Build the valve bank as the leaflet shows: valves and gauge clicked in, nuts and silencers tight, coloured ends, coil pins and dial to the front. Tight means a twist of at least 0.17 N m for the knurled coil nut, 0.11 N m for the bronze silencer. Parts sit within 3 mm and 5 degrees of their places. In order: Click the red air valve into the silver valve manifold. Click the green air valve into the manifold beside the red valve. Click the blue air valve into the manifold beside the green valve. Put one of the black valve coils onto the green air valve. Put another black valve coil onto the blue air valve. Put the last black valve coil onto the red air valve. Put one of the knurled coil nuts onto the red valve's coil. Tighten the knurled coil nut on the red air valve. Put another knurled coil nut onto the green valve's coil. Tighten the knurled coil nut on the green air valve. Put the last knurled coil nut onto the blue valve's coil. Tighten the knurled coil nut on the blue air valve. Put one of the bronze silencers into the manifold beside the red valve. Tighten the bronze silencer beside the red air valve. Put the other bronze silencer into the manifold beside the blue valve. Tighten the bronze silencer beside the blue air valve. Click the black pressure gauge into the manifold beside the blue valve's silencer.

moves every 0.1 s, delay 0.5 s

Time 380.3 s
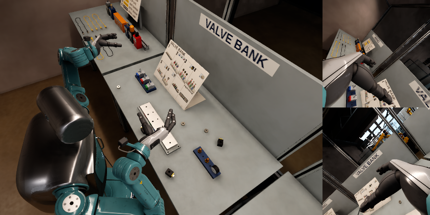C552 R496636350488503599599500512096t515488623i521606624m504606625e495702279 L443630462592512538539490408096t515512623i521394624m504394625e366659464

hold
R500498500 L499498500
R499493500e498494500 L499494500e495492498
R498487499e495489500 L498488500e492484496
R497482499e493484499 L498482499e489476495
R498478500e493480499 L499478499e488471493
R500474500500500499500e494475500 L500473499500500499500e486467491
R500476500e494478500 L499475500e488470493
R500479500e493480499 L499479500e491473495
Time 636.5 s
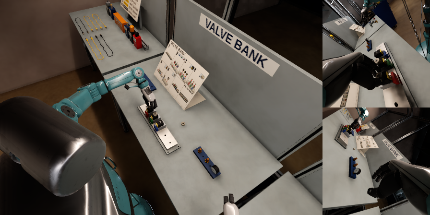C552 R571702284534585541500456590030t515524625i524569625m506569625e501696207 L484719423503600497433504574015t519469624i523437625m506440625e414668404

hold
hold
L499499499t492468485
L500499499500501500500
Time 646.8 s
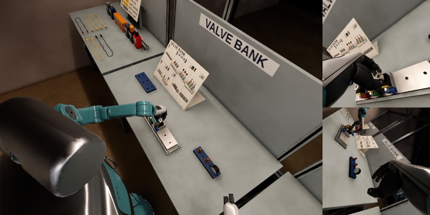C552 R571702284534585541500456590030t515524625i524569625m506569625e501696207 L500715396500600500436500423017t515470624i524438626m506437625e414689386

L500502500
hold
hold
L500501500500522500500e484486516
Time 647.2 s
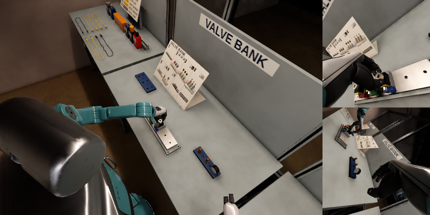C552 R571702284534585541500456590030t515524625i524569625m506569625e501696207 L500717396500600500436500423017t515470624i524438626m506437625e414689385

L500501500500545501500
L499501500500555501500
L499501500499556500500t500490498m500504499
L499501500499555500500
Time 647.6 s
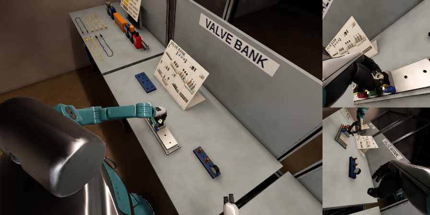C552 R571702284534585541500456590030t515524625i524569625m506569625e501696207 L500718396500600500436500423017t515470624i524439626m506437625e413689385

L500501500499553500500e509469522
L500501501499552500500e519475517
L500501501499551500500
L500501501499552500500
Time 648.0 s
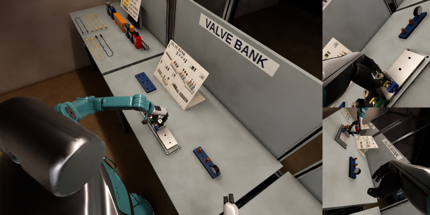C552 R571702284534585541500456590030t515524625i524569625m506569625e501696207 L500718396499600501403499475017t515471624i524439625m506438625e406680394

L500501500499554500500
L500501500500556500500
L501501500500555500500t500492498i499505499m500504499
L501500500500539500500t500496499i500502499m500502499
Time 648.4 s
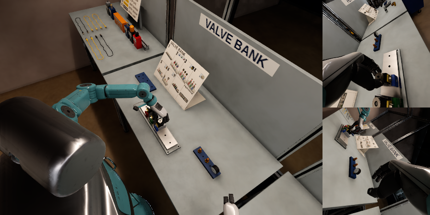C552 R571702284534585541500456590030t515524625i524569625m506569625e501696207 L500718396499600501418499557017t515470624i524439626m506437625e412667404

L501499500t500501500i500499500m500499500
L501499500500488501500
L501499500500464500500t499502500i500498500m500498500
L500500500500450500500t499502500i500498500m500497500e450505510
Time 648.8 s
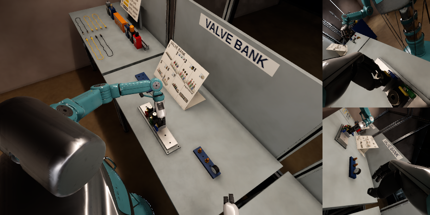C552 R571702284534585541500456590030t515524625i524569625m506569625e501696207 L500718396500600500483500599017t515470624i524438626m506437625e432666401

L499500500500446500500t500504500i500496500m500496500
L500499500500445499500t500504500i499494500m500496500
L500499500500446499500t500499500i500498500m500499500
L500499499500448499500t500494500i500506500m500504500e468510493
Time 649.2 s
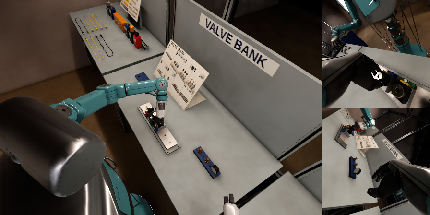C552 R571702284534585541500456590030t515524625i524569625m506569625e501696207 L500718396499600500482500598020t516472624i524437626m506436625e434666401

L501500499500448499500t500494500i500506500e478527482
L501500499500447499500t500495500i500507499m500505500
L500500500500445499500t501500500i500507499m500505500e500531476
L500500501501445499500t501497499i499503499m500501499
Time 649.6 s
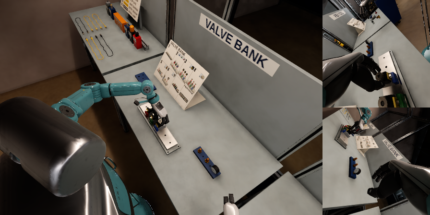C552 R571702284534585541500456590030t515524625i524569625m506569625e501696207 L500718397499600501417498556029t515476624i524432626m507432625e414667404

L500500501501444500500t501493498i499503499m500503498
L500500501501468500500t501488497i498503499m499504498
L500500500501512500500
L499500501501543501500i499505499
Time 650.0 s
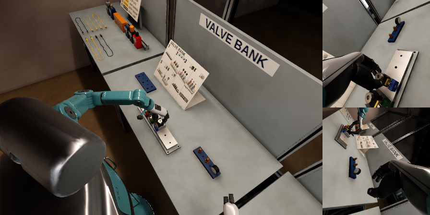C552 R571702284534585541500456590030t515524625i524569625m506569625e501696207 L500718396499600500404499473019t514472625i524439625m507436626e405678396

L499500501500554501500
L500500501500555500500
L501500500499554500500i499506498e504469523
L500500501499553500500e516471520
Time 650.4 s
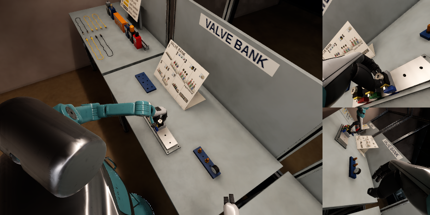C552 R571702284534585541500456590030t515524625i524569625m506569625e501696207 L500718396500600500420500440017t515471624i524439625m506437625e409685390

L500499502499552500500
L501499501500552500500
L501500500500553499500
L501500500499555500500
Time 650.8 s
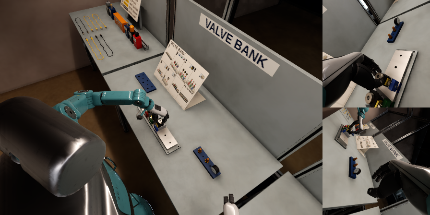C552 R571702284534585541500456590030t515524625i524569625m506569625e501696207 L500718396499600501400499504017t516470624i524439626m506437625e404674399

L502499500499556500500t498490497
L502499500500550500500t499494498i499504499m500503499
L502499500500529500500t500499500i500501500m500501500
Lt500501500i500499500m500499500
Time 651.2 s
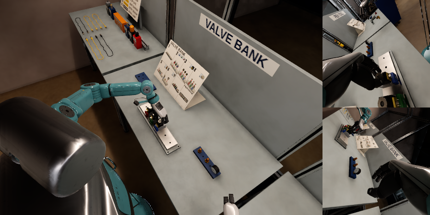C552 R571702284534585541500456590030t515524625i524569625m506569625e501696207 L499718396500600501437499578017t516470624i524438626m506437625e418668403

L501499499t499501500i500499500m500498500
Lt499502500i500498500m500497500
Lt500502500i500498500m500497500
Lt499505500i500494500m500496500
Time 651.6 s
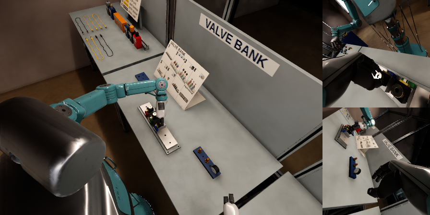C552 R571702284534585541500456590030t515524625i524569625m506569625e501696207 L500718397500600500497500600018t517470624i524438626m506437625e436665401

L500500500
Lt499502500
L500500500500495500500m501499500
L500500500500476500500
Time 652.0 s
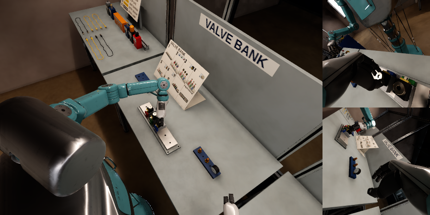C552 R571702284534585541500456590030t515524625i524569625m506569625e501696207 L500718396500600500498500600022t516473624i524436626m506435625e437665400

L499500500500456500500e456505510
L499500501500446500500
L499500501500445500500
L500500500500446499500
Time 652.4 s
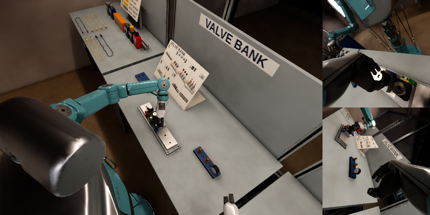C552 R571702284534585541500456590030t515524625i524569625m506569625e501696207 L500718396500600500497500600030t515476624i524431626m506431625e437665400

L500500499500447499500t500497500i500505499m500503500e461500500
L500499498499448498500t500495500i500507499m500505500e471516489
L500499499500448498500t500495500e482528481
L500500500500447499500t500495500i500505500m500505500
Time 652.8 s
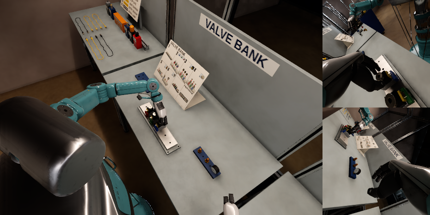C552 R571702284534585541500456590030t515524625i524569625m506569625e501695207 L500718397499600501439499579030t515476624i524430626m507431625e422667403

L500500501501445500500t500495500i500504500m500505500
L501500501501444500500t500501500i500504500m499500500
L500500501501449500500t501497499i499501500m499502499
L500500500501485500500t501492498i499501499m500503498
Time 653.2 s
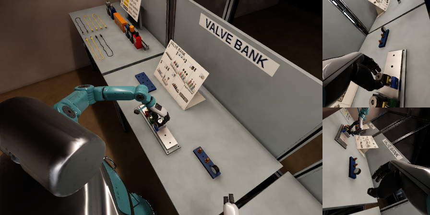C552 R571702284534585541500456590030t515524625i524569625m506569625e501696207 L500718396499600500400499504021t515472624i524436625m507435625e404673400

L500500500501528500500t502487497i499503499m500505498
L499501501500551500500
L499500501500555500500t500488497i499504499m500505499
L500500500500555500500t499490497m500505498
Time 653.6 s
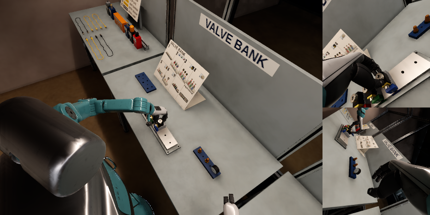C552 R571702284534585541500456590030t515524625i524569625m506569625e501696207 L500718396500600500426500432020t515473625i525439626m506436626e411685390

L501500500499554500500t498490497i499505498e509470521
L501500501499552500500e520476516
L501500502500551500500
L501500501500552500500
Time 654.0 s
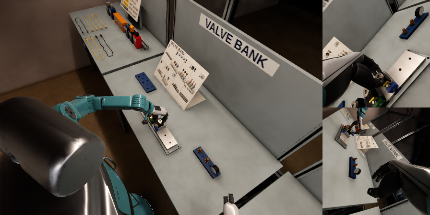C552 R570702284534584541500456590030t515524625i524569625m506569625e501696207 L500718396499600501402500483017t517470624i524438625m506437625e404675398

L501499501499554500500
L501499500499556500500
L502499500499556500500t497490497m500504499
L501499500499542500500t499495499i500502500m500502500
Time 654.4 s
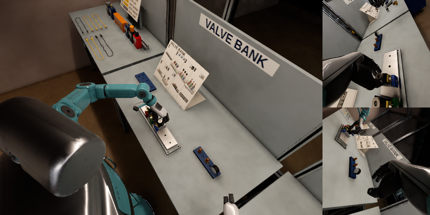C552 R571702284534585541500456590030t515524625i524569625m506569625e501696207 L500718396499600501412499547017t517470624i524439625m506437625e408667404

L501499500500520500500t500501500i499500500m500500499
L501499500501491500500i500499500m500499500
L501500500501465500500t500502500i500498500m500498500
L500500500500451499500t500502500i500498500m500498500e450505510
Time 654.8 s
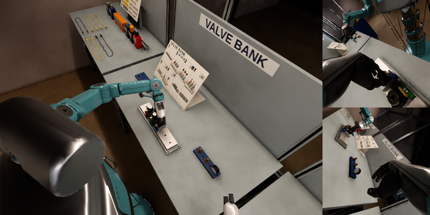C552 R571702284534585541500456590030t515524625i524569625m506569625e501695207 L500718397500600500481500598017t516470624i524438625m506437625e432666402

L499500500500446499500t500503500i500497500m500497500
L499499500499446499500t500503500i500497500m500497500
L500499500499447499500m500497500
L500500499499448499500t499494500i500505500m500505500e467507495
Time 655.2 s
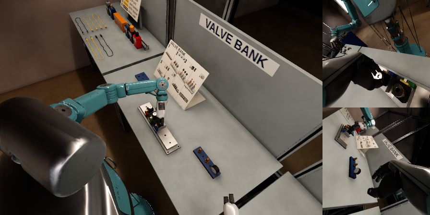C552 R571702284534585541500456590030t515524625i524569625m506569625e501695207 L500718397499600501483499599021t517472625i524436625m507436625e435665401

L501500498500448499500t499494500m500505500e477523484
L500501499500447499500t499494500e488530479
L500500501500445499500t499500500i499506500m500499500
L500500501500444500500t501497499i499502499m500502499
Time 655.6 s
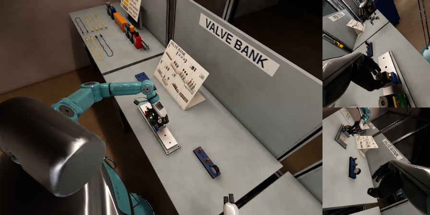C552 R571702284534585541500456590030t515524625i524569625m506569625e501696207 L500718397499600501419499558027t516475625i524433625m507433625e414666404

L500500501501444500500t502493498i499503499m500504499
L500500501501464500500t502488497i499504498m500506498
L500500500501507501500t502488497
L500501500501541501500i499506498
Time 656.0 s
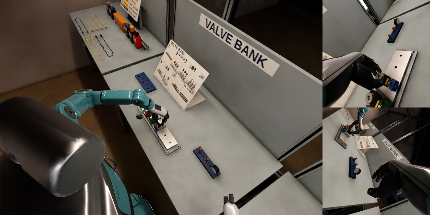C552 R571702284534585541500456590030t515524625i524569625m506569625e501696207 L500718396500600500403500475019t514471625i524438626m507436626e404677397

L499501500500554500500
L500500500499555500500t500489497
L500500500499553500500t499489497
L500500500499551500500e514476517
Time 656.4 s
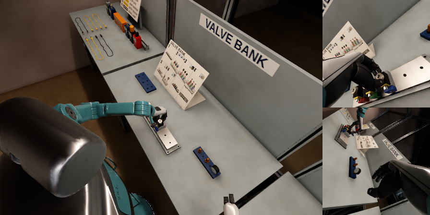C552 R571702284534585541500456590030t515524625i524569625m506569625e501696207 L500718396500600500426500433018t515471624i524438625m507437625e410685389

L500500501500550500500
L500500501500550500500
L501500500499553500500
L501500500499555501500
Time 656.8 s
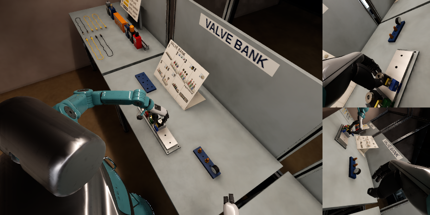C552 R571702284534585541500456590030t515524625i524569625m506569625e501695207 L500718396499600501400499502017t516470624i524438625m507437625e404673399

L501500500500556501500
L501500500500552500500t500492498i499504499m500503499
L500499500500532500500t500497500i500502500m500501500
Lt500501500i500499500m500499500
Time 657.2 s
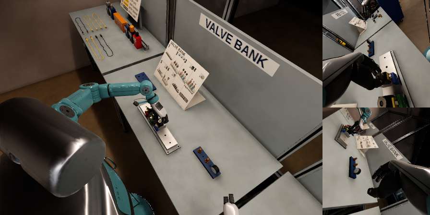C552 R571702284534585541500456590030t515524625i524569625m506569625e501696207 L500718397500600501428499569017t516470624i524438625m507437625e412667404

L500500499t499501500m500499500
Lt499502500i500498500m500498500
Lt499502500i500498500m500497500
L500500500t499504500i500494500m500495500
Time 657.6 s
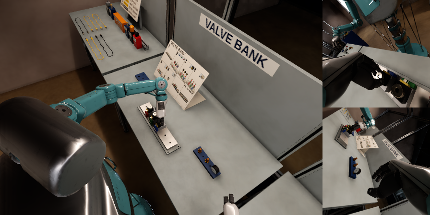C552 R571702284534585541500456590030t515524625i524569625m506569625e501696207 L500718397501600500497500600018t517470624i524437626m507437625e436666401

hold
L500500500500490501500
L500501500500469501500i499499500e470503508
L499501500500452500500
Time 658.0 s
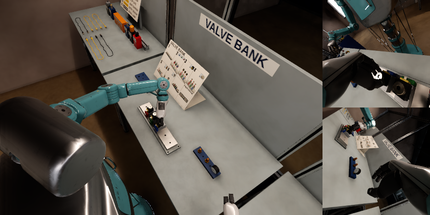C552 R571702284534585541500456590030t515524625i524569625m506569625e501696207 L500718396500600500498500600021t516472625i524436626m507435625e436665401

L499500501500446499500
L499499500500446499500
L500499500500446499500
L500499499500447499500t500494500i500505500m500504500e465505496
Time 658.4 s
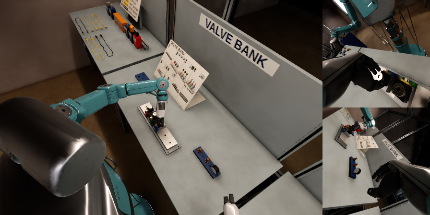C552 R571702284534585541500456590030t515524625i524569625m506569625e501696207 L500718396499600501487499599030t515476625i524431626m507431625e435666401

L500499499500448499500i500506500m500505500e475522484
L500500499500448499500t500494500i500506500m500505500e485530479
L500500500500446499500t500495500i500506500m500505500
L501500501501445499500t500499500i500504500m499500500
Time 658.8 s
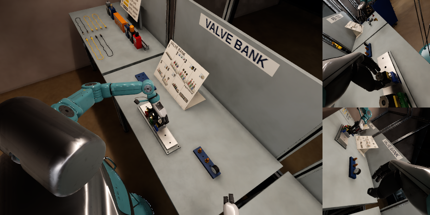C552 R571702284534585541500456590030t515524625i524569625m506569625e501696207 L500718397499600501415498553030t515476625i524431626m507431625e411666404

L501500501501444499500t501495499i500502499m499502499
L500500501501457500500t501491497i499503498m499503498
L500500501501498500500t502487496i499504498m500505498
L500500501501536501500t502489497
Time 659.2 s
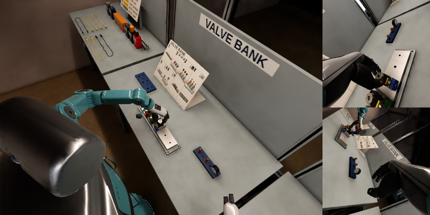C552 R571702284534585541500456590030t515524625i524569625m506569625e501696207 L500718396499600500402499479020t515471625i524437626m507435626e404677397

L499500501500553500500m500503499
L500500501500556500500t500489497
L501499500500555500500t499490497m500503499
L501499500499553500500e512470521
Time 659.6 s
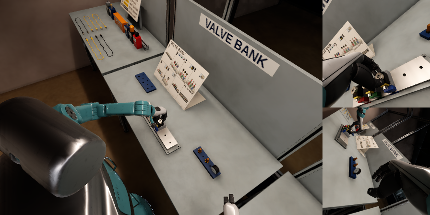C552 R571702284534585541500456590030t515524625i524569625m506569625e501696207 L500718396500600500423500436018t515470625i524438625m506436625e410685390

L501499501499552499500
L501499502499551499500
L501499500499553500500
L501499500500555500500
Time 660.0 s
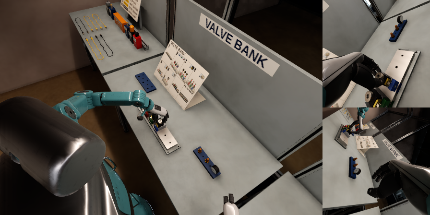C552 R571702284534585541500456590030t515524625i524569625m506569625e501696207 L499718396499600501400499499017t517469624i524437625m506437625e404675398

L501499500500556500500
L501499499500554500500t499492498m500503499
L501499499500535500500t500497500i500502500m500501500
L501499499500511500500t500501500i500499500m500499500
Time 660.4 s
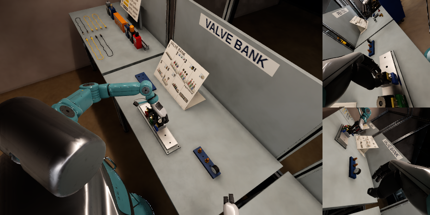C552 R571702284534585541500456590030t515524625i524569625m506569625e501696207 L499718397499600501426499567017t516469624i524437625m506436625e412667404

L500499499500483500500t500501500i500499500e484500505
L500500500500460500500t499501500i500498500m500498500
L500500500500449500500t500501500i500497500m500497500
L500500500500446500500t500503500i500496500m500496500
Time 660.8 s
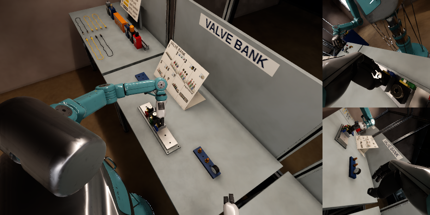C552 R571702284534585541500456590030t515524625i524569625m506569625e501696207 L500718397500600500496500600018t517470624i524437625m506436625e436666401

L500500500500446499500m500497500
L500500499500447499500t499497500i500503500m500501501
L500499499499448499500t499493500i500506500m500504501e469511492
L500499499500448499500m500505500e479526482
